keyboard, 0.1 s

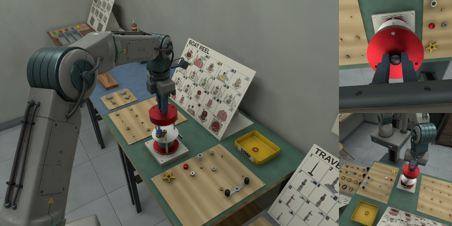R -52 532 727, 0 100 -1, 51 0 -86, 19. Camera 731, -3 61 79, 100 5 0

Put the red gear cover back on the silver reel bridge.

> f15 s1 x19
